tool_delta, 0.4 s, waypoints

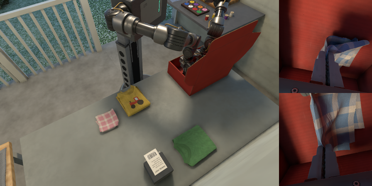R 298 919 828, 3 100 1, 50 -1 -86, 3. L 386 920 879, -28 94 -18, 51 -2 -86, 3. Base. Camera 1777, -4 82 58, 100 5 0

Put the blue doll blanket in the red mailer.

R499491507504500500497 L503491507505500498497 B500500500
